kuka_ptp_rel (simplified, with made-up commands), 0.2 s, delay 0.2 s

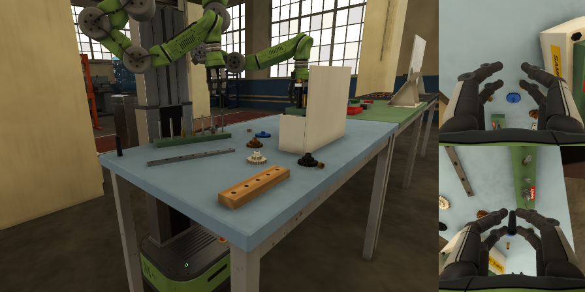R joints -55 -62 96 87 108 162 10, 239 26 1070, 4 6 -100, -89 47 -1, 11, tips 18 -13 147, 18 13 146, -18 13 146, -18 -14 147. L joints 31 -27 88 49 125 141 -109, 412 397 1005, 0 0 -100, 92 -38 0, 30, tips 18 23 147, 18 -23 147, -18 -23 147, -18 23 147. Torso joints 804. Base. Camera 950 -686 1118, -68 68 -27, 71 70 -3

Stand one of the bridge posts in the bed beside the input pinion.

R: PTP_REL {A1 -3.59, A2 2.23, A3 -0.74, A4 -1.37, A5 -0.92, A6 0.68, A7 2.41}
R: SET_middle({middle_x 0.0, middle_y -0.3, middle_z 1.0})
L: GRIP(29.8)
